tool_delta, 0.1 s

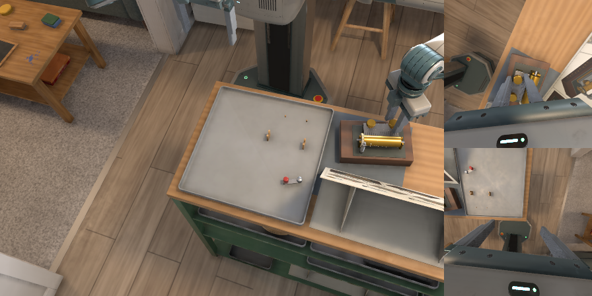R -141 769 764, 0 100 0, -90 0 43, 128. L 353 1011 588, 0 100 0, 28 0 -96, 34. Camera 1955, -12 87 47, 99 14 0

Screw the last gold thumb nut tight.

L500499500499500500495
